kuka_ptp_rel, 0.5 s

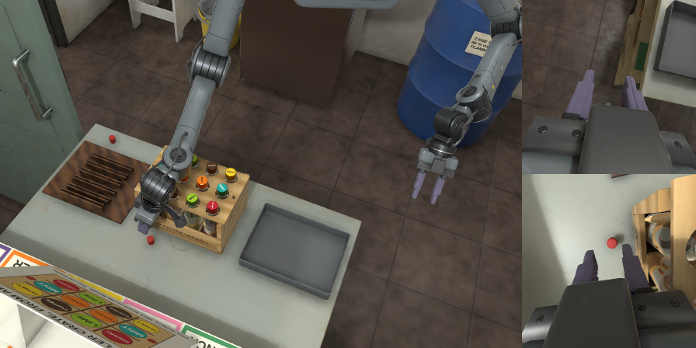R joints 10 15 10 66 16 -80 85, 439 -508 962, -8 -26 -96, -92 40 -3, 36. L joints -11 50 -26 116 -22 -41 54, 410 246 1066, 55 -20 -81, -35 -94 0, 39. Torso joints 728. Base. Camera 1140 -288 2134, -60 7 -80, 3 100 6

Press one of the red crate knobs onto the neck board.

R: PTP_REL {A1 4.38, A2 -0.40, A3 -0.30, A4 -11.75, A5 -0.80, A6 6.03, A7 0.67}
L: PTP_REL {A1 0.05, A2 -0.03, A3 -0.01, A4 -0.02, A5 -0.02, A6 -0.01, A7 0.00}
